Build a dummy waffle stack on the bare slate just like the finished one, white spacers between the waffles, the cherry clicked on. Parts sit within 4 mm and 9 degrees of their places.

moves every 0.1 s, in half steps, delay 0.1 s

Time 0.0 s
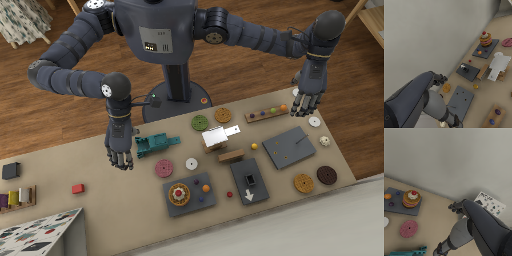C567 R449667302500600500486500401096t515488623i521606624m504606625r487607622l472604602e381643356 L580657341500600500514500599096t515512623i521394624m504394625r487393622l472396602e600674407

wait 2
Li501500500r500511501l500502501
Li502500500m501500500r500542494l502524507
Lm502500500r502564467l506554496
Li502500500r503552448l507562468
Lr502525456l504538454
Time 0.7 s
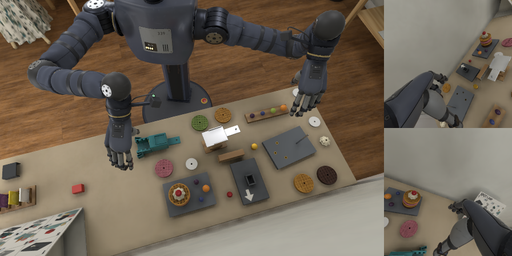C567 R449667302500600500486500401096t515488623i521606624m504606625r487607622l472604602e381643356 L580657341500600500514500599096t515512623i523395624m505394625r488436614l474422609e600674407

Lr501504479l502512463
Lr500500495l500500484
Lr500499495l501500494
hold
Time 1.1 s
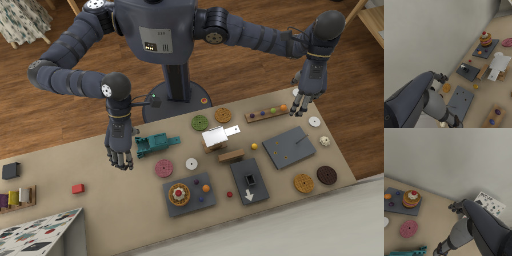C567 R449667302500600500486500401096t515488623i521606624m504606625r487607622l472604602e381643356 L580657341500600500514500599096t515512623i524395624m506394625r490461571l479461562e600674407

L496498499r500500498
L491496495499504497500r500500499
L485494490498506495500
L480492486498508493500e502486490
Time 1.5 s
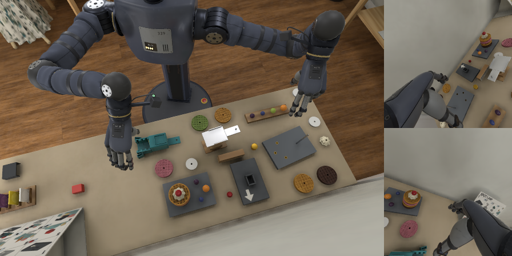C567 R449667302500600500486500401096t515488623i521606624m504606625r487607622l472604602e381643356 L579657341501600500515500599096t515512623i524395624m506394625r490460567l479461559e600673407

L476492484498508493500e501484485
L470490482497510492500e501480485
L467490481497512490500e502474488
L465488480498514489500e502468488
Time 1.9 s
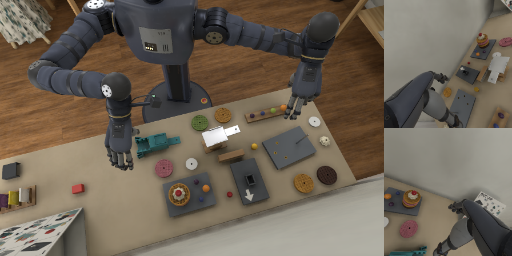C567 R449667302500600500486500401096t515488623i521606624m504606625r487607622l472604602e381643356 L574655337506600498521500598096t515512623i524395624m506394625r490460567l479461559e600669405

L462490481497514486500e502464490
L460492481497514486500e503464493
L461494483497514486500e502462494
L464494487499514487500e503454499
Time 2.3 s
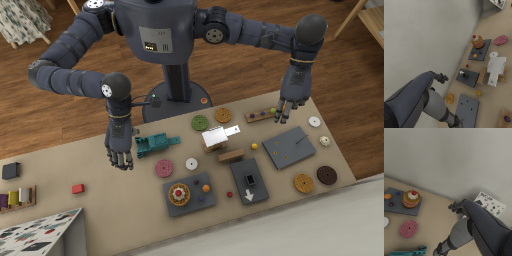C567 R449667302500600500486500401096t515488623i521606624m504606625r487607622l472604602e381643356 L567653333516599496531499595096t515512623i524395624m506394625r490460567l479461559e601661403

L468496490499512485500
L471502491499510485500
L476506495499510485500e499456513
L485510499501508485500e500454523
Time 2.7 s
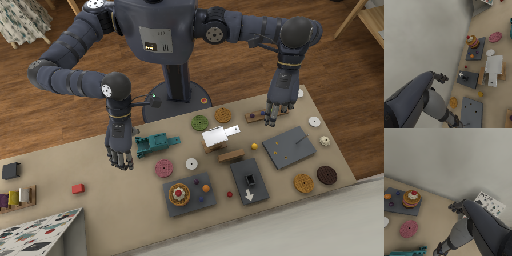C567 R449666302500600500486500401096t515488623i521606624m504606625r487607622l472604602e381643356 L560653330527596494539495592096t515512623i524395624m506394625r490460567l479461559e601651403

L496512505501506487500e499454532
L503516510502502488500e500458539
L510520514502500490500e497462542
L517524517503498493500e497466548
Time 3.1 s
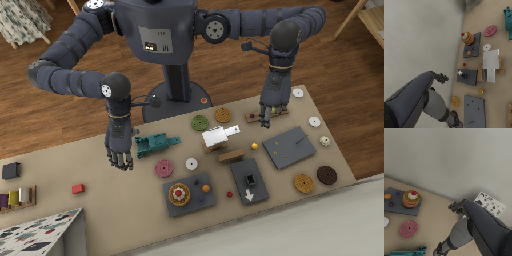C567 R449666302500600500486500401096t515488623i521606624m504606625r487607622l472604602e381643356 L559655331536593493542490590096t515512623i524395624m506394625r490460567l479461559e600640410

L524526520503496497500e494468555
L529530524504494500500e493474559
L534532530504492501500
L537532533503490503500
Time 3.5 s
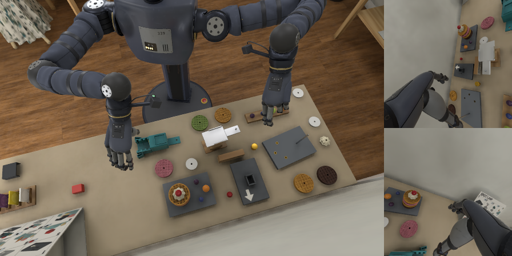C567 R449667302500600500486500401096t515488623i521606624m504606625r487607622l472604602e381643356 L564661335539592497539486591096t515512623i524395624m506394625r490460567l479461559e599634421

L538536536502488507500
L534538539503488510500e490502567
L530538539502488511500e489512562
L528540539501486515500e487516562
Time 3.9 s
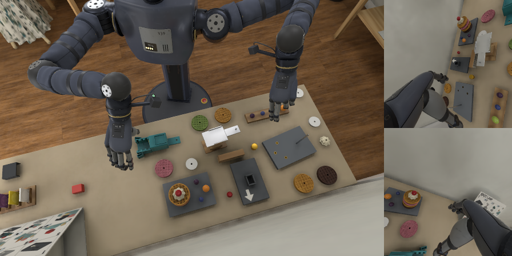C567 R449666302500600500486500401096t515488623i521606624m504606625r487607622l472604602e381643356 L572669343535594501533486594096t515512623i524395624m506394625r490460567l479461559e597632436

L524542539500486517500e488518560
L518540537498488516500e487522557
L513538535498488516500e485524552
L508538531497488518500e484528547
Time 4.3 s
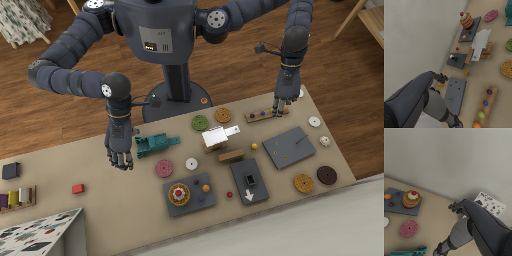C567 R449666302500600500486500401096t515488623i521606624m504606625r487607622l472604602e381643356 L576678351523597504525490596096t515512623i524395624m506394625r490460567l479461559e594636448

L505534527497490518500e486528542
L502532524496492516500e488526538
L499530521497492514500e488524532
L496526516497494514500e489522524
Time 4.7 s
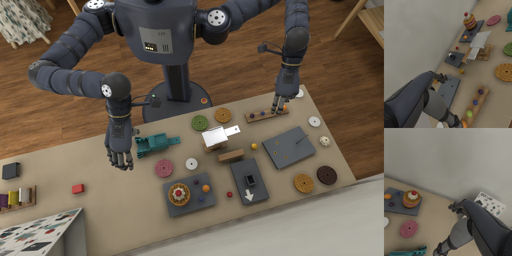C567 R449666302500600500486500401096t515488623i521606624m504606625r487607622l472604602e381643356 L577685357510599503518496598096t515512623i524395624m506394625r490460567l479461559e591642458

L495520513498496512500e490520520
L496514509496496509500e492516516
L497512507498496506500e494512511
L498506506500498504500
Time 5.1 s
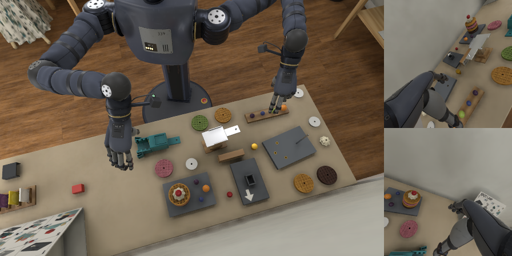C567 R449666302500600500486500401096t515488623i521606624m504606625r487607622l472604602e381643356 L576690360502600500515499599096t515512623i524395624m506394625r490460567l479461559e589646462

L499502502
L500500500500500500500
L500500500
hold
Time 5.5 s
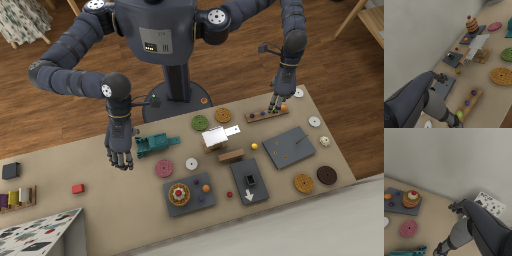C567 R449667302500600500486500401096t515488623i521606624m504606625r487607622l472604602e381643356 L576691360500600500514500599096t515512623i524395624m506394625r490460567l479461559e588647463

L500500500t500498501i500504501m500502500
L500522500t500490501i500514501m500511500
L500550500t500489501i500514501m500512500
L500578500t500487501i500511500m500512500
L501594498t500488500i500510500m500512500e507508492
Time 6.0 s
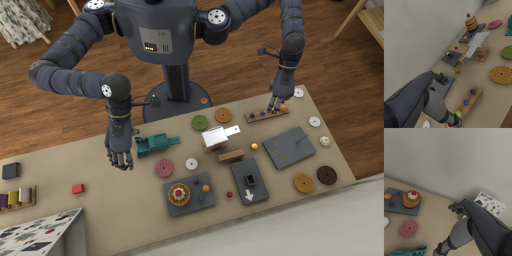C567 R449667302500600500486500401096t515488623i521606624m504606625r487607622l472604602e381643356 L576696360500600500514500599084t515504624i524407626m506403625r490460567l479461559e588647463

L498584499t500488500i500511500m500512500e508510490
L498560499t500488500i500511500m500512500
L499532502t500489500i500511500m500512500
Lt500490500i500505500m500507500
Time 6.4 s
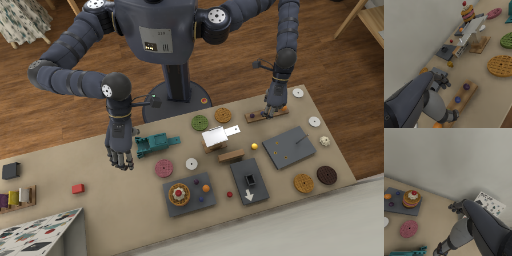C567 R449667302500600500486500401096t515488623i521606624m504606625r487607622l472604602e381643356 L576713360500600501514499599056t515490624i524420626m506417625r490460567l479461559e590649461

L499500502t500498500i500505500m500505500
Lt500497500m500503500
Li500503500m500502500
L500500500t500499500i500501500m501502500
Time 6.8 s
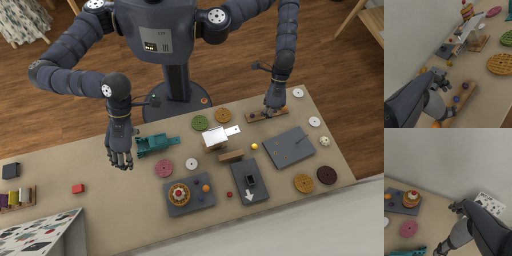C567 R449667302500600500486500401096t515488623i521606624m504606625r487607622l472604602e381643356 L575714360500600500514500599041t515482625i524427626m506425625r490460567l479461559e590649461

L500516500t500495499i500502499m500503499
L500536500t500498500i500499500m500501500
L500540500i500499500
L499532502
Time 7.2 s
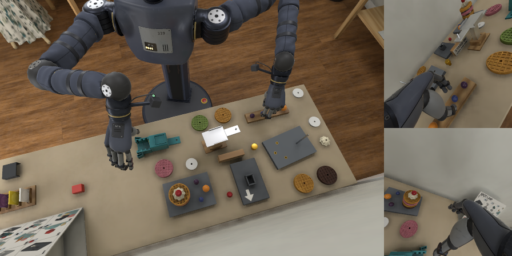C567 R449666302500600500486500401096t515488623i521606624m504606625r487607622l472604602e381643356 L575718360500600500514500599035t515478624i524429625m506428625r490460567l479461559e590649460

L499518502m500499500
L497506501
hold
Lt500497500i500503500m500502500
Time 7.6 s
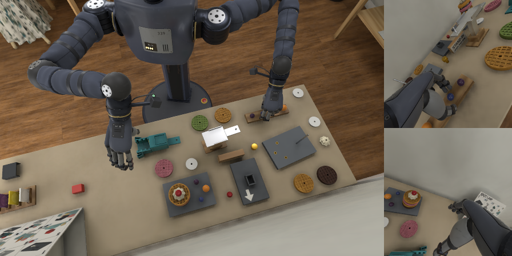C567 R449667302500600500486500401096t515488623i521606624m504606625r487607622l472604602e381643356 L575722360500600500514500599037t515479625i524427625m506427625r490460567l479461559e591649459

Lt500489500i500511500m500511500
Lt500488500i500512500m500512500
Lt500488500i500512500m500512500
Lt500496499i499503499m500501499
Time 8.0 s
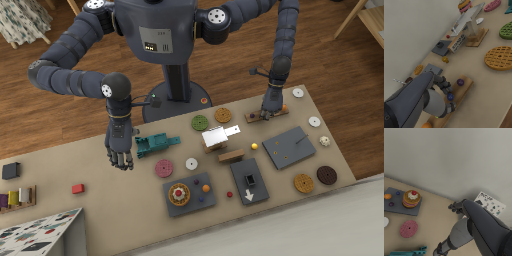C567 R449667302500600500486500401096t515488623i521606624m504606625r487607622l472604602e381643356 L575722361500600500514500599020t515471625i524436626m506436625r490460567l479461559e591649459

Lt501490497i499505498m500504498r500500497l500499498
Lt501484494i499506497m500507496
Lt501488496i499506498m500507498r500500497l501500497
Li499506498r500500497l501500498
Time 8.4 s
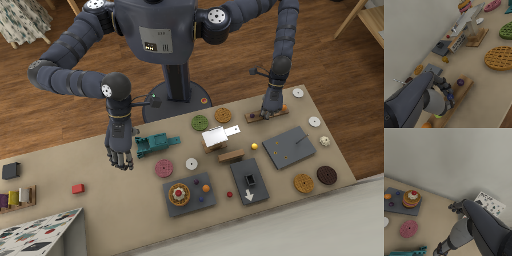C567 R449667302500600500486500401096t515488623i521606624m504606625r487607622l472604602e381643356 L575722361500600500514500599011t516466624i524440625m506438625r490460565l479460558e591649459

Lm500507497r500500497l501499498
Lr500500497l500500498
Lr500500497l500500498
hold
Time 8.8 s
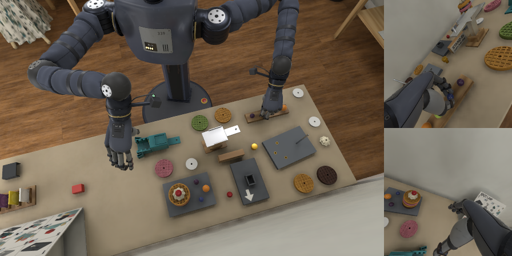C567 R449667302500600500486500401096t515488623i521606624m504606625r487607622l472604602e381643356 L575722361500600500514500599011t516466624i524441625m507439625r490460561l479460555e591649459

Lm499506498r500499497l500499498
L501488498e499504504
L501474496e497502507
L508470479500492500500r500499498l500499498
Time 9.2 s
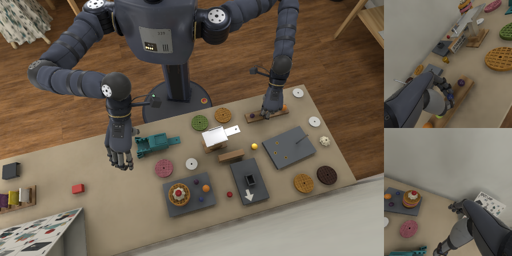C567 R449666302500600500486500401096t515488623i521606624m504606625r487607622l472604602e381643356 L575721360500600500514500599011t516466624i524441625m506439625r490460558l479459553e591649459

L514474458500484500500
L521478429500474500500
L527482406500466500500r499498499e539522414
L532482394500462500500t500488496m500507497e538524401
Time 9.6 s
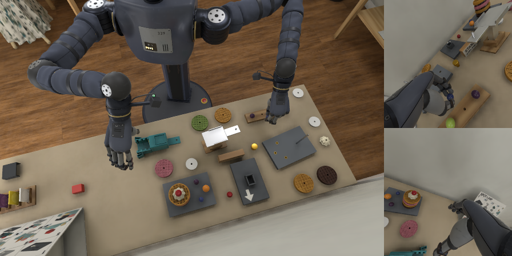C567 R449666302500600500486500401096t515488623i521606624m504606625r487607622l472604602e381643356 L579715349500600501500499600011t516466624i524441625m506439625r490459556l478459551e595650453

L534482393498462499500t500486495i499506498m500508496e531516396
L530492411499468497500t501484494i499507498m500509496e520510407
L522504431499476497500t501483494i499508498
L512518462500486500500
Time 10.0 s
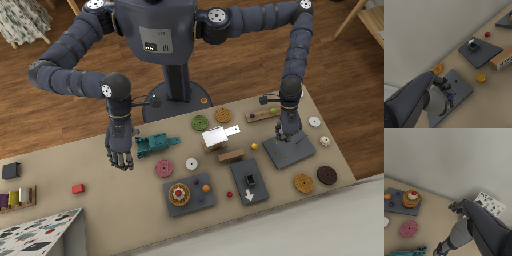C567 R449667302500600500486500401096t515488623i521606624m504606625r487607622l472604602e381643356 L586713329500600500475500597010t515465624i524441625m506439625r490457556l478458551e601654432

L505524487500494500500
L502518501t501485495i498506498
Lt500489497i499503499m500507498
hold
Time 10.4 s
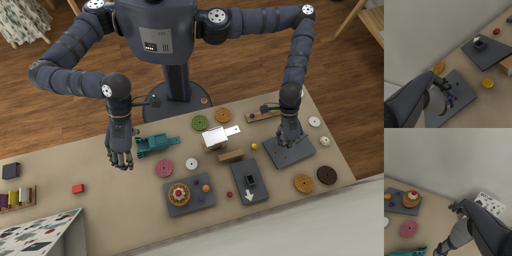C567 R449667302500600500486500401096t515488623i521606624m504606625r487607622l472604602e381643356 L587717325499600500471500596009t515465624i524443625m506439625r490457556l478458551e602654426

Lm500507497
hold
L498504499
L498510499
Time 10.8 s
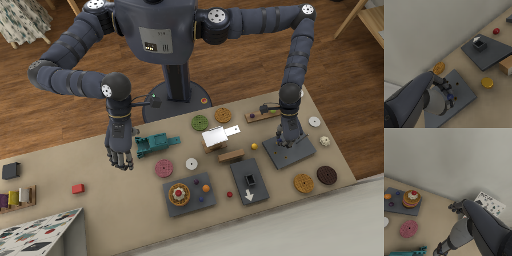C567 R449667302500600500486500401096t515488623i521606624m504606625r487607622l472604602e381643356 L587717326500600500471500596010t515465624i524442625m506439625r490457556l478458551e602654426

L498508499
hold
hold
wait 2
L501504498
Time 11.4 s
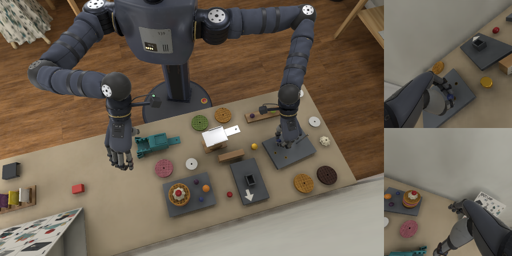C567 R449667302500600500486500401096t515488623i521606624m504606625r487607622l472604602e381643356 L586718325500600500471500596010t515465624i524442625m506439625r490457556l478458551e602654425

L501510496
L501512498
L500512500
Lt501488496
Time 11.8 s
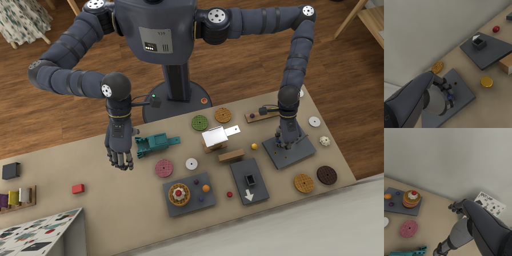C567 R449667302500600500486500401096t515488623i521606624m504606625r487607622l472604602e381643356 L587720325500600500471500596010t515465624i524442625m506439625r490457556l478458551e602654424

L500504500
hold
Lt501489496i499503499
hold
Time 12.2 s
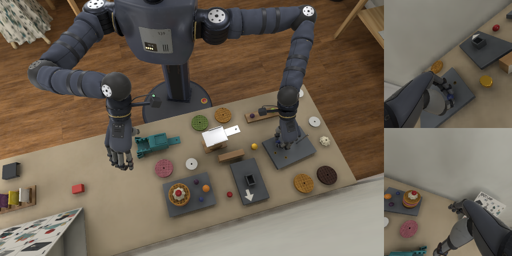C567 R449667302500600500486500401096t515488623i521606624m504606625r487607622l472604602e381643356 L586721325500600500471500596010t515465624i524442625m506439625r490457556l478458551e602654424

L500504500
L499508502t500492497i499502499m500506497
Lt500497499i500501499m500502499
L498502499t500501500i500499500m500499500
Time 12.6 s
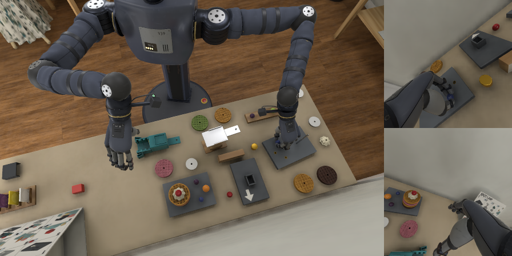C567 R449667302500600500486500401096t515488623i521606624m504606625r487607622l472604602e381643356 L586722325500600500471500596010t515466624i524442625m506439625r490457556l478458551e602654424

Lt500502500i500498500m500498500
L500500500t500503500i500496500m500497500
Lt500504500i500496500m500496500
Lt500505500i500493500m500495500r500500503l500501504
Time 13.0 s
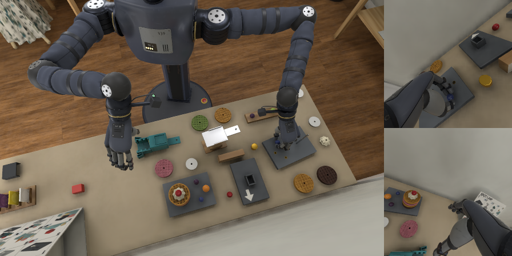C567 R449667302500600500486500401096t515488623i521606624m504606625r487607622l472604602e381643356 L586722325500600500471500596016t515469624i524439625m506436625r490457556l478458551e602654424

Lm500497500r500501504l500501503
Lr500502507l501502506
Lr500501504l500500503
Lt500501501i500499501r500499504l500500503
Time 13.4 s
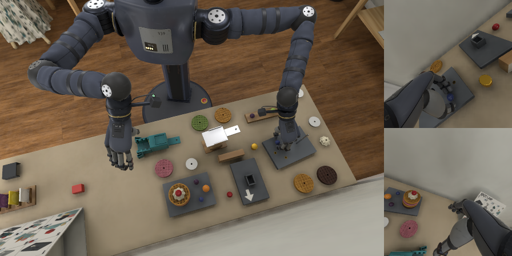C567 R449667302500600500486500401096t515488623i521606624m504606625r487607622l472604602e381643356 L586722325500600500471500596025t515473624i524433625m506432625r490459561l478460556e602654424

Lr500500502l500500502
Lr500500502
hold
Lr500501501l501500501
L500496500r500501501
L500478500
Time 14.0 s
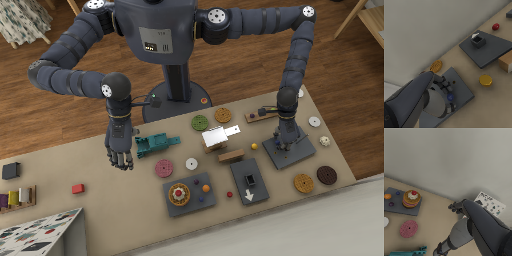C567 R449667302500600500486500401096t515488623i521606624m504606625r487607622l472604602e381643356 L586722325500600500471500596026t515474625i524432626m506432625r490459565l478460558e602654424

L502458505500498500500t500502500i500498500m500498501r500500501l500501501
L508442529500490500500
L516434553500480500500t500503500i500497500m500497500e493502559
L521438570500474500500t500504500i500497500m500497500e488504572
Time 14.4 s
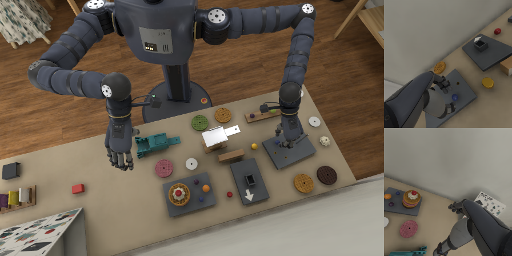C567 R449667302500600500486500401096t515488623i521606624m504606625r487607622l472604602e381643356 L587715327500600500468500595029t515475625i524431626m506431626r490460566l479461560e602654428

L523450579500470500500t500503500e484502577
L527470587500468500500t500505500i500496500m500496500e477500583
L530488590500468500500t500502500i500498500m500498500e470498585
L532504591502468501500t500504500i500496500m500496500e467498582
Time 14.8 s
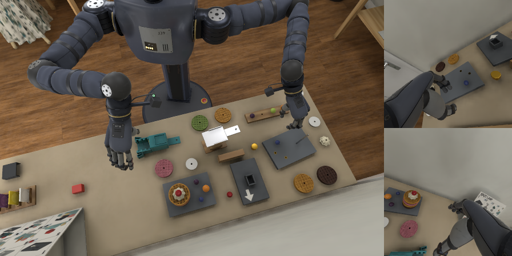C567 R449666302500600500486500401096t515488623i521606624m504606625r487607622l472604602e381642356 L592704344500600499448501586036t515479625i524428626m506428626r490460566l479461560e598654445

L529512588502468501500i500498500e463500574
L525524576502472501500i500497500m500497500e467500564
L518534558502478501500
L510536530500488500500
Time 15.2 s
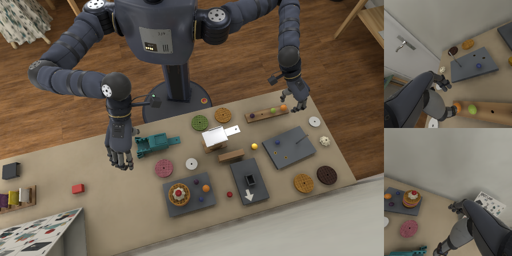C567 R449667302500600500486500401096t515488623i521606624m504606625r487607622l472604602e381643356 L598707362500600500430500572043t515482625i524424626m506424626r490460566l479461560e590654461

L503536510
L501520498
L499506497
hold
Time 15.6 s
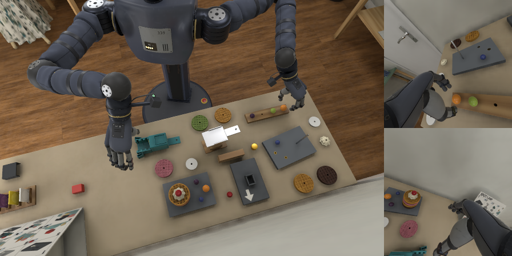C567 R449667302500600500486500401096t515488623i521606624m504606625r487607622l472604602e381642356 L600713366500600500427500568045t515483625i524423626m507423626r490460566l479461560e589655464

hold
L499522502
L501542503
L502544501
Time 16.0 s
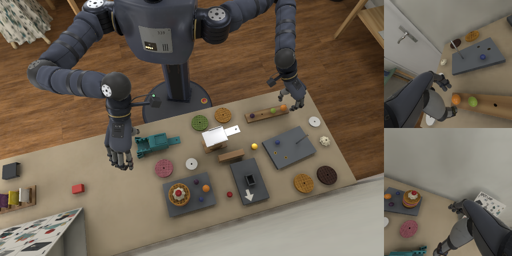C567 R449666302500600500486500401096t515488623i521606624m504606625r487607622l472604602e381642356 L599715366500600500427500568045t515483625i524423626m507423626r490460566l479461560e589655463

L502532501e501514496
L500518500
hold
hold
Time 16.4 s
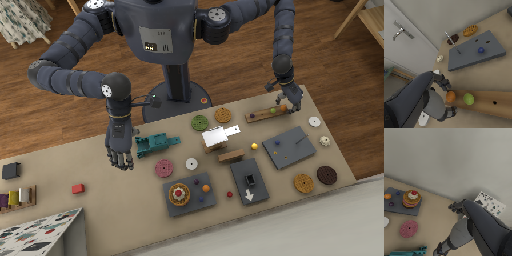C567 R449667302500600500486500401096t515488623i521606624m504606625r487607622l472604602e381643356 L600722366500600500427500568045t515483625i524423626m507423626r490460566l479461560e589657463

Lt500494500i500505500m500505500
Lt500486500i500513500m500513500
Li500513500
Lt500498499i500504499m500503499
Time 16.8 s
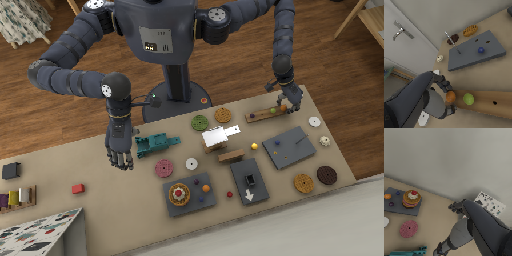C567 R449667302500600500486500401096t515488623i521606624m504606625r487607622l472604602e381643356 L600722366500600500427500568028t515474625i524431626m507431626r490460566l479461560e589657463

Lt501493498i499504499m500503499r500500499l500500499
Lt502486496i499507498m499506498r500500497l501500497
Lt502479494i498511498m499510497
Li499510497r500500497l501499497
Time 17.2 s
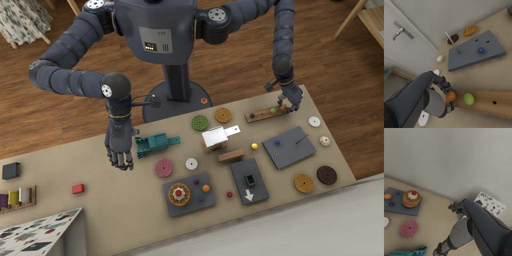C567 R449667302500600500486500401096t515488623i521606624m504606625r487607622l472604602e381643356 L600722366500600500427500568020t515470624i524435625m506435625r490460564l479461558e589657463

Li498511497m500509497r500500497l501499497
hold
Lt502481494r500500497l500500498
Lr500499497l500500498
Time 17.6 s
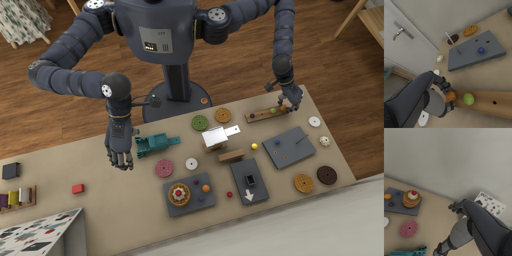C567 R449667302500600500486500401096t515488623i521606624m504606625r487607622l472604602e381643356 L600722366500600500427500568019t515470624i523435626m506436625r490460561l479460555e589657463

hold
L500498500r500499497l500499498
L499486502
L498472499
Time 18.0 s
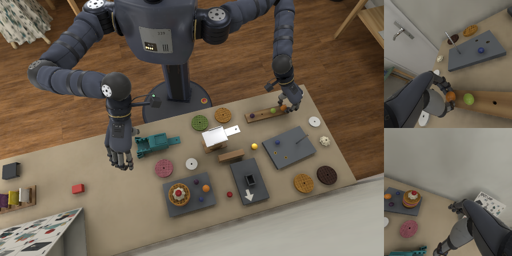C567 R449667302500600500486500401096t515488623i521606624m504606625r487607622l472604602e381643356 L600722366500600500427500568019t515469624i523435626m506436625r490459558l479460552e589657463

L496468481500504500500
L490470460500508500500r500499499l500499499
L483474432500510500500
L479474409500512500500e542508411
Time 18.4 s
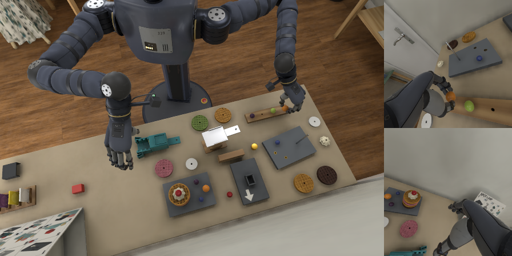C567 R449666302500600500486500401096t515488623i521606624m504606625r487607622l472604602e381643356 L598715361500600500429500571019t515469624i523435626m506436625r490458557l478459551e591655460

L477476397500514500500e541510398
L473480396500516500500e534504393
L468486398500516500500e526500392
L466490399500514500500
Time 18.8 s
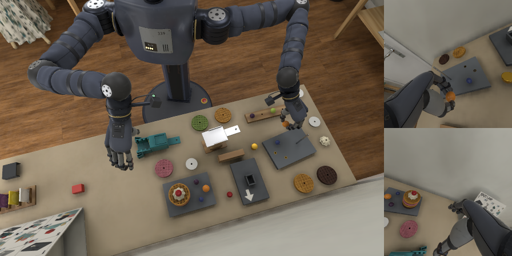C567 R449666302500600500486500401096t515488623i521606624m504606625r487607622l472604602e381643356 L593711339499600500437499578019t515469624i523435626m506436625r490458556l478458551e600656439

L463494400498514499500
L463500407498514499500
L469516430498510499500
L480530458498506499500
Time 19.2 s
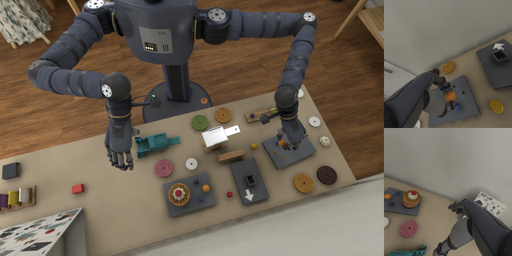C567 R449667302500600500486500401096t515488623i521606624m504606625r487607622l472604602e381643356 L586710318499600500445499584019t515469624i523435626m506436625r490458556l478458551e602656417

L492532482
L498528495
L497516501500500500500
hold
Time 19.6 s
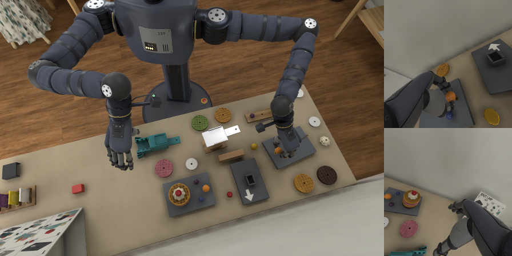C567 R449667302500600500486500401096t515488623i521606624m504606625r487607622l472604602e381643356 L584717315500600500447500585019t515469624i523435626m506436625r490458556l478458551e602656410

Lt501481494r500499499
hold
L502500501
L501504498
